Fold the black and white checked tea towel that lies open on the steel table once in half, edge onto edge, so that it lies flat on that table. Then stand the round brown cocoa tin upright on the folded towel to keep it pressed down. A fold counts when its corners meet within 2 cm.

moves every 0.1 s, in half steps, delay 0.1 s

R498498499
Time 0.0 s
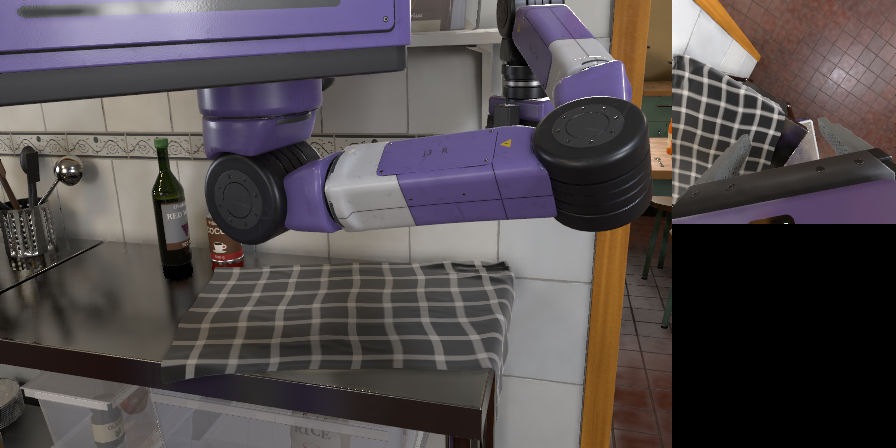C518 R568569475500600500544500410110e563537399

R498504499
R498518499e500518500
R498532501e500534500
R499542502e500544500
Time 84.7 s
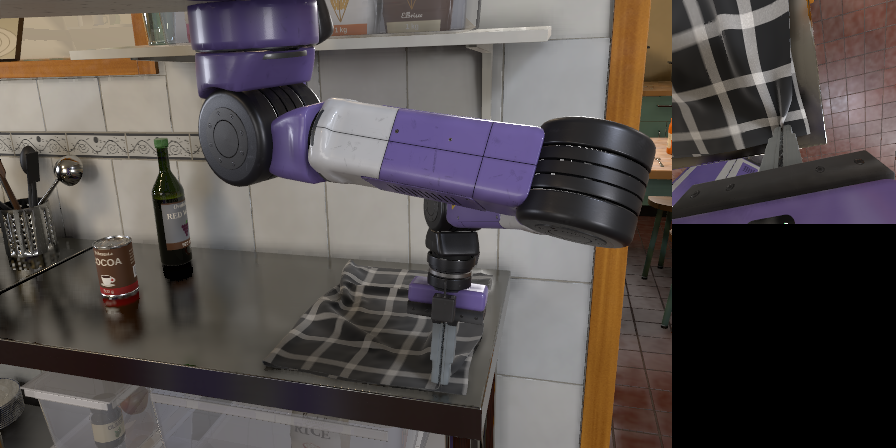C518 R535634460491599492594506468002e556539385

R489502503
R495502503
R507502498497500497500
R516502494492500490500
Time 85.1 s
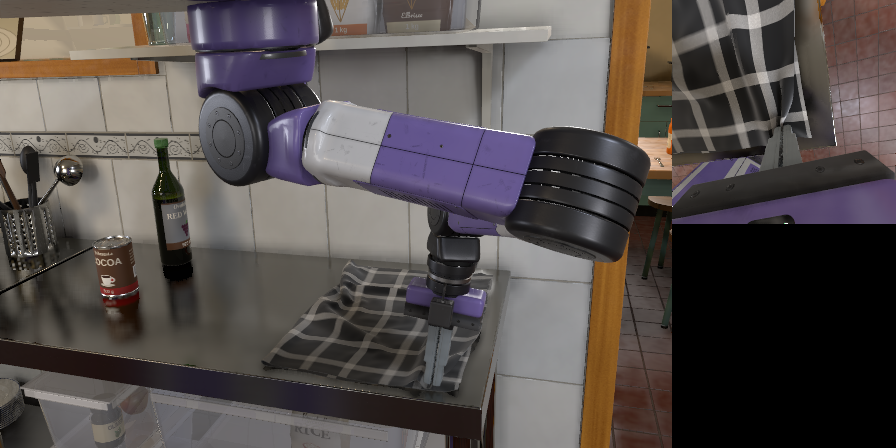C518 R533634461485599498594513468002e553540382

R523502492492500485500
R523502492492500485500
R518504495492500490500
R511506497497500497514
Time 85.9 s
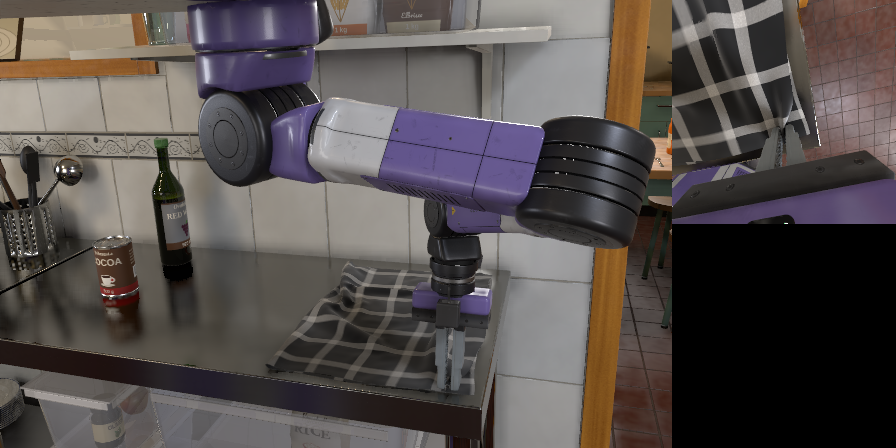C518 R538636459495599491595502468009e556539386

R507498496
R507498496
R507498498
R506496500
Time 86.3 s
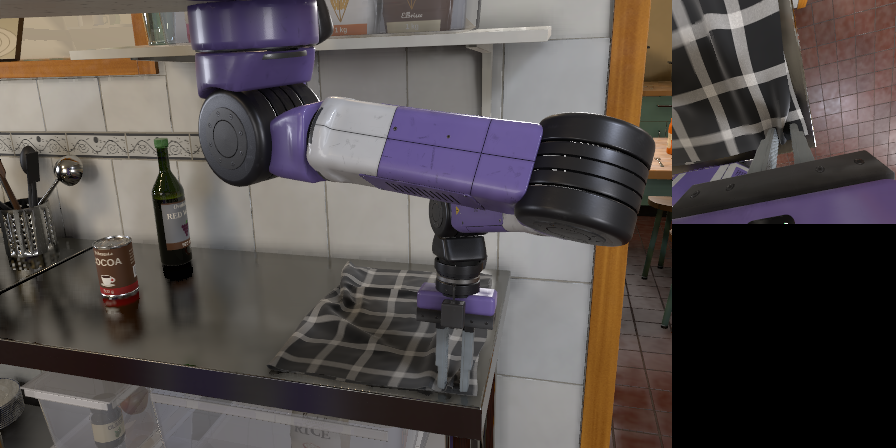C518 R540635458495599491595502468022e555538385

R513496497
R521496493
R521496491
R519496493e494496492
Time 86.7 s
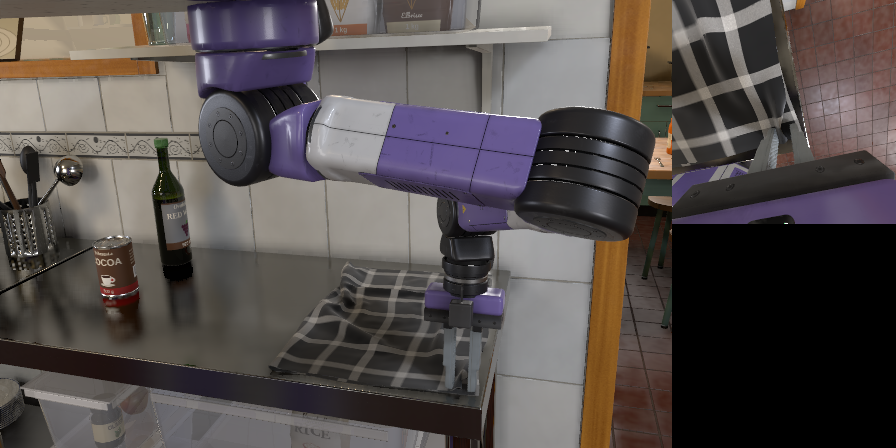C518 R543635457495599491595502468022e555536384

R511488497e497494497
R502474501498500501500e503486505
R495454509496500507500
R491440518495500509500
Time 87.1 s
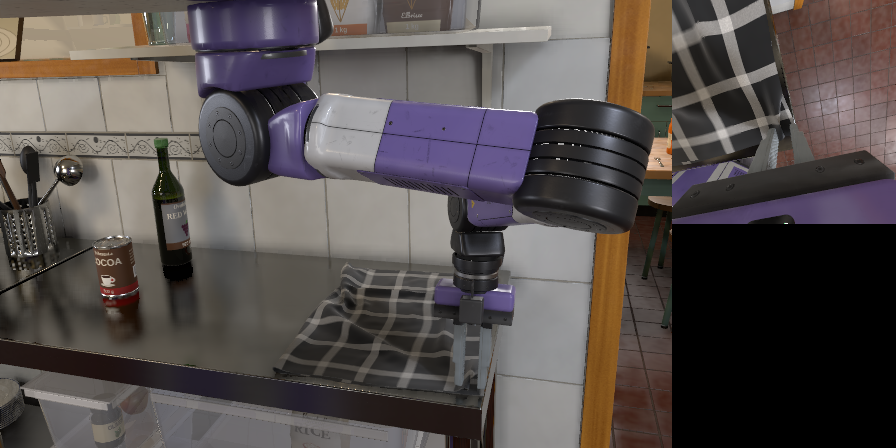C518 R546632456494599490595502468022e554534384

R481440530495500509500
R474450541496500507500
R478466535497502505500
R486480523
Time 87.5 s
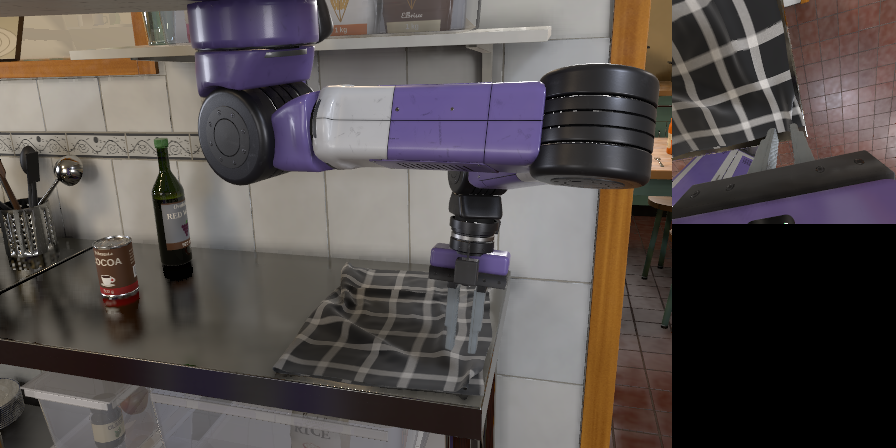C518 R543620463488599488594507467022e559527391

R493490511499500502500
hold
hold
R502508492503498497504
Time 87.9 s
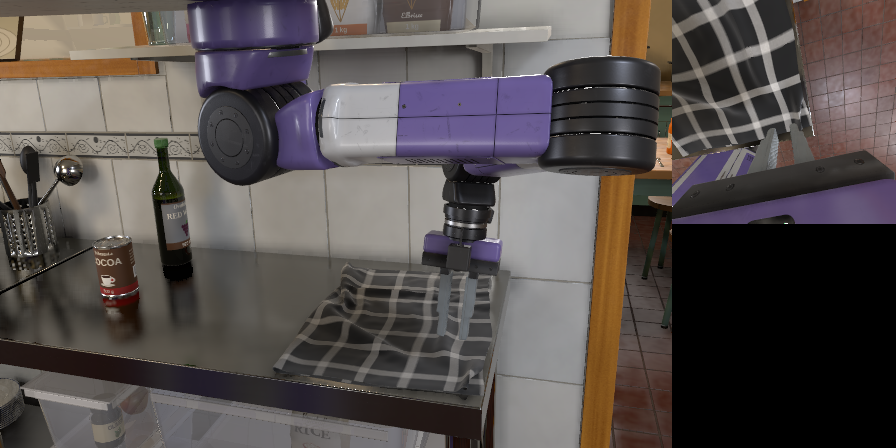C518 R541618466487598486594508467022e561526394

R507522481503496495500
R511540466503494488500
R515554459504492485500
R510550470503494490500
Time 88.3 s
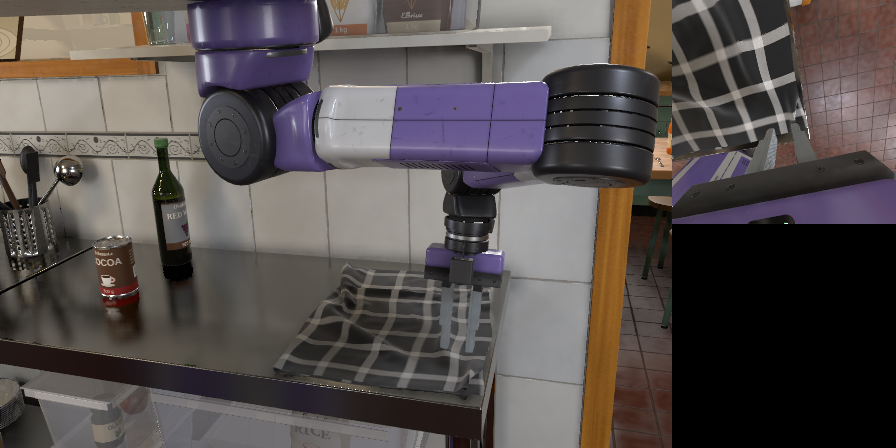C518 R542622463490599488595506469026e559528390

R504540485
R502528494e497526497
R500518500501500498492e497522495
R499508502
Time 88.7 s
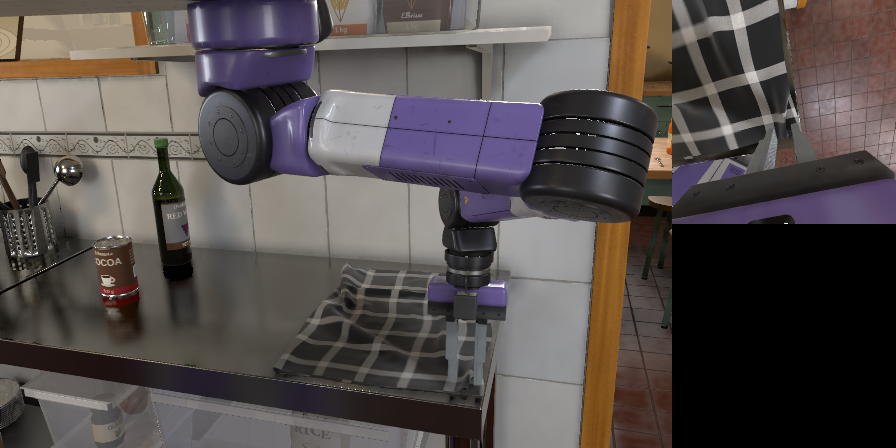C518 R544632457496599489596501472026e556534386

R499502502500500500484
hold
R498498499500500500495
R498496499500500500495
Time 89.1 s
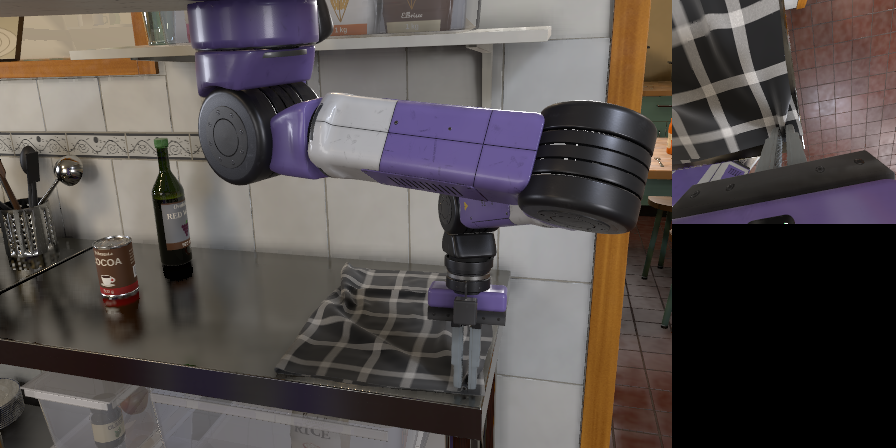C518 R544634457496599489596501472010e556535386

hold
hold
hold
hold
R497492503498506499500
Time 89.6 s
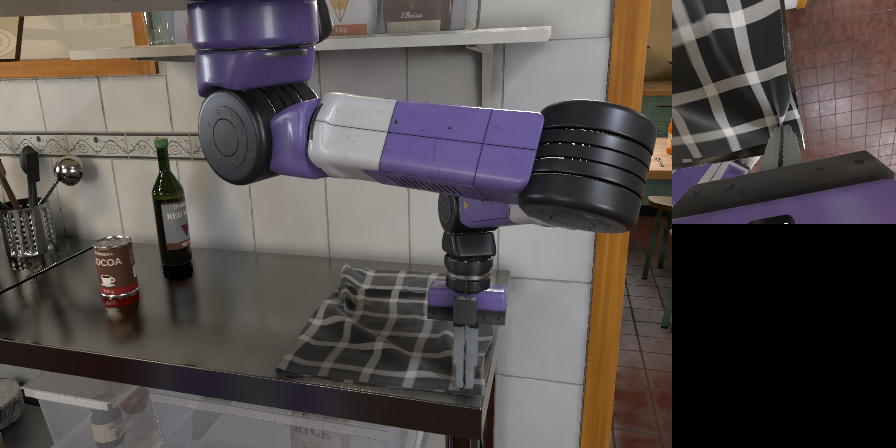C518 R544634457496599489596501472003e556535386

R496486507496512499500
R492476508496520501500
R488466513495530503500
R487466517494534500500
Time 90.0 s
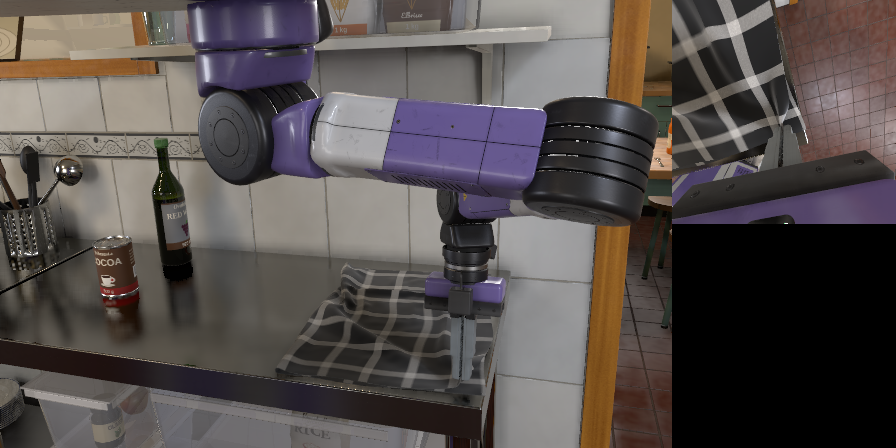C518 R543630459494599487592500461003e557534388

R484470521492536500500
R484476522492536498500
R483482526491534495500
R482486528491534495500
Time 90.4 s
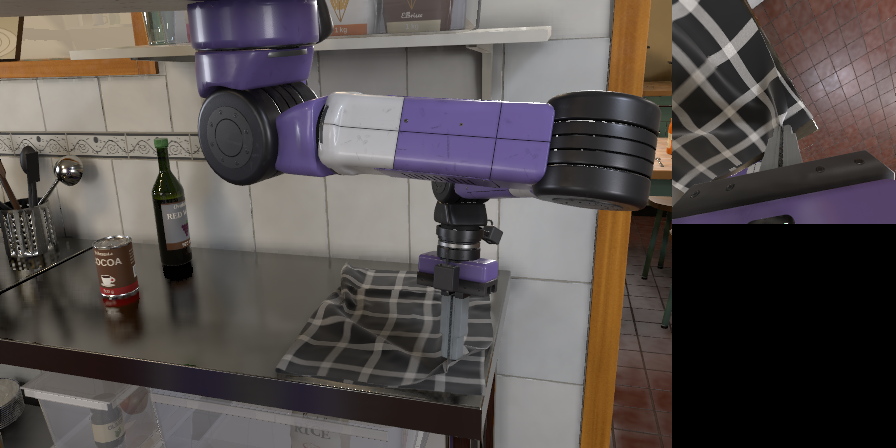C518 R540625464492598483578496437003e561533394

R482490528490534497500
R482492528491534495500e520514547
R480494530491534495500e519518546
R480496528489534495500e519514551
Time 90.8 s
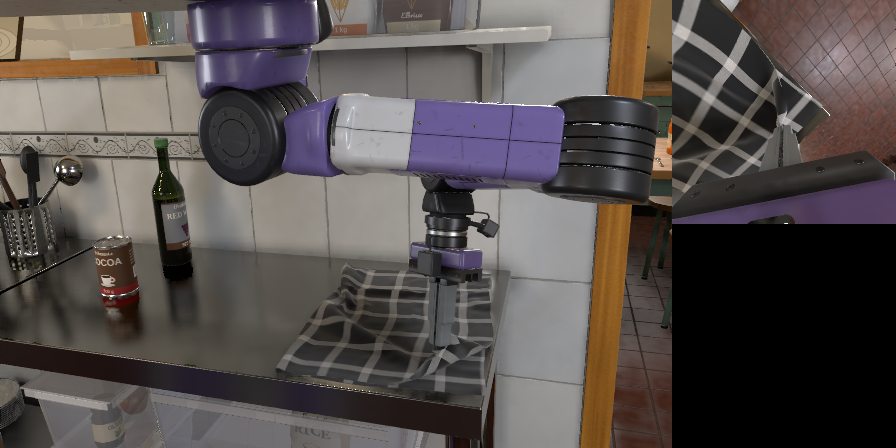C518 R536623470490597479558488420003e566535404

R482498528489534493500e517514550
R483502531492534492500
R483506531492534490500
R484512527491532487500
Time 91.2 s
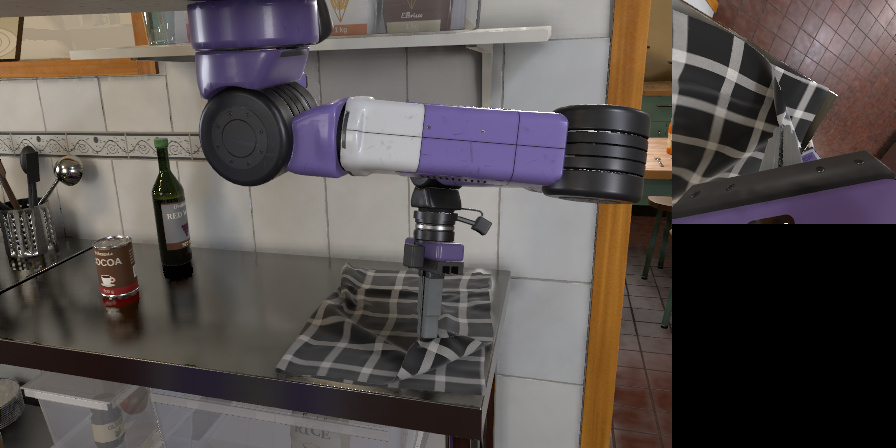C518 R532623477489596474535479408003e570539416

R484514527491532487500
R484514529491534487500
R484514529491532487500
R486514523493528488500
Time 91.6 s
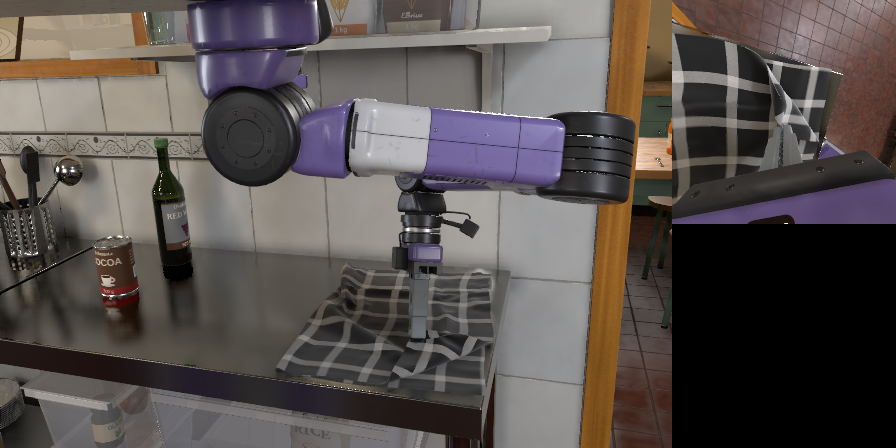C518 R529627483491595470508470405003e572543428

R489514518494524490500
R491518516497514495500
R494520513499504498519
R498512508
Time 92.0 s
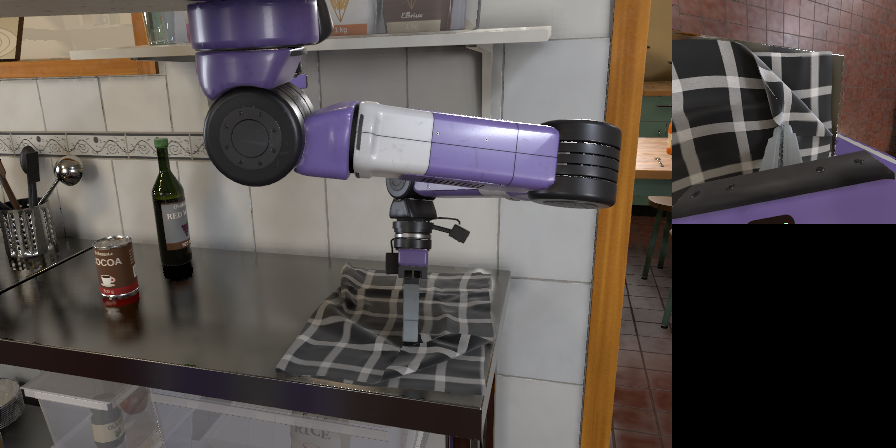C518 R527630487492594467493466406003e573546437

R499502504500500500530
hold
R499494502
R501486504
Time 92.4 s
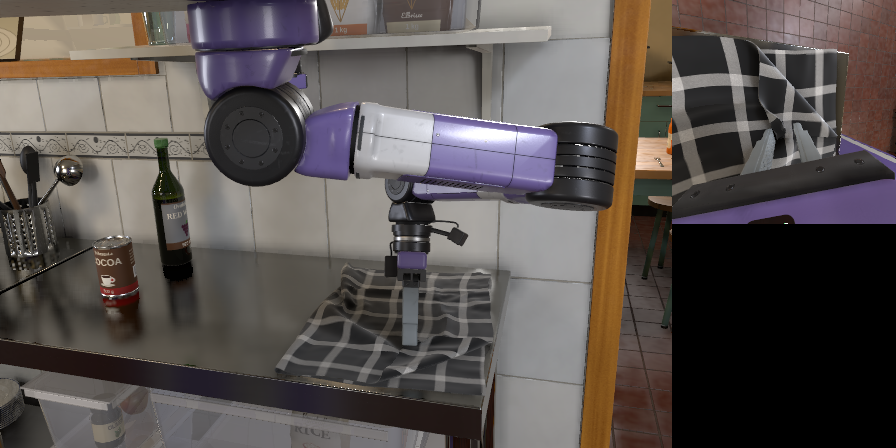C518 R527632488492594467492466406033e572547439

R502476507
R506460510502500501500
R510450511504500501500
R511458507511500505500e500488463
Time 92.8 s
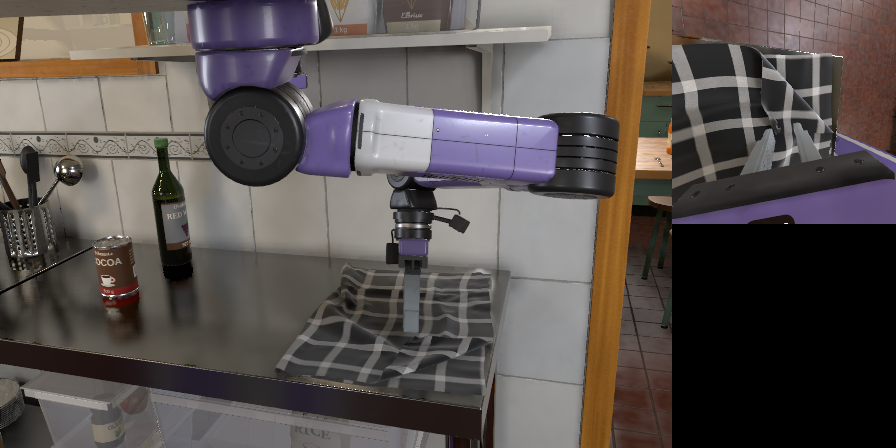C518 R528626490492594468493467406033e573544439

R508474500520502510500e495502428
R508482494524504513500
R508486492522502510500
R508490494517502507500
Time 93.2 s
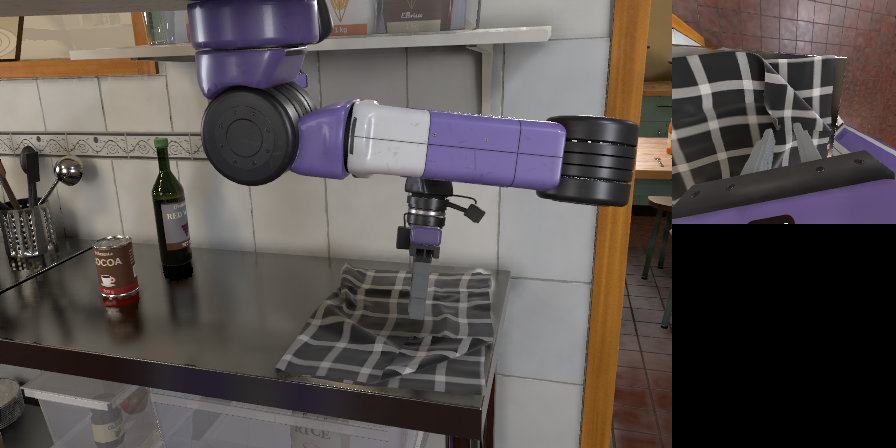C518 R530620490485597482493481402033e572543426

R505492497511502505500
hold
hold
hold
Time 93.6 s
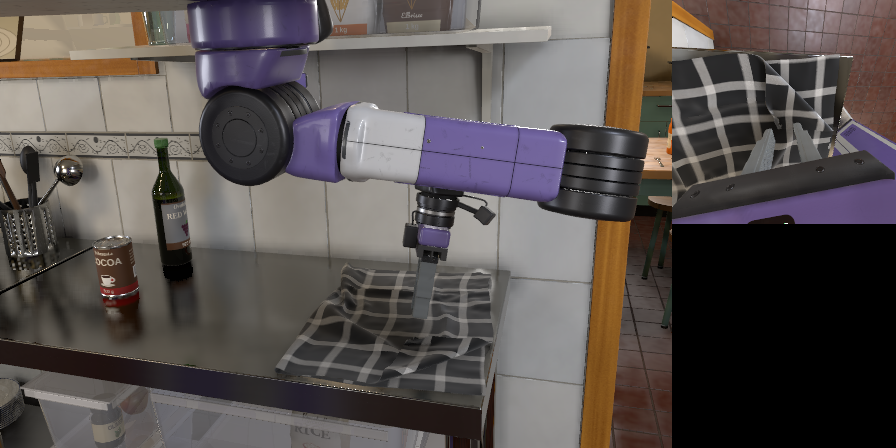C518 R531619489482598489493487401033e570543417

R498504499502498499500
R496510501505496495500
R493520504511494489500
R490528506515490483500
R490534506514490485500
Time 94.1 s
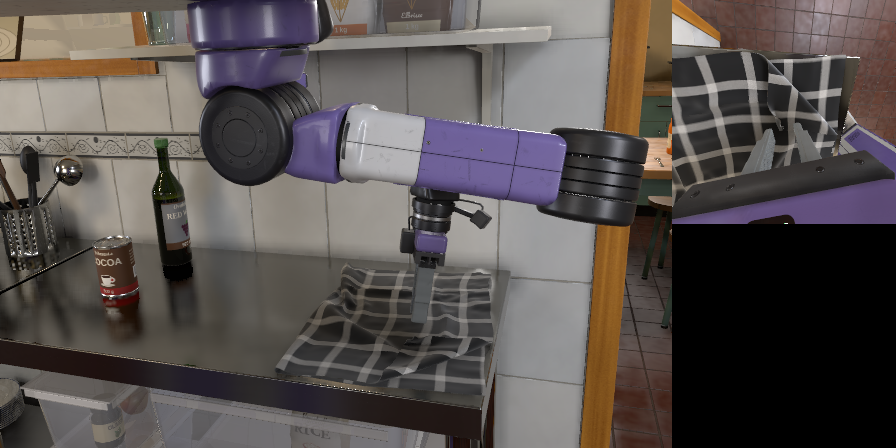C518 R530622490487599493495492400033e569545416

R492538506511494490500
R495534503505498495500
R496526501
R498522499
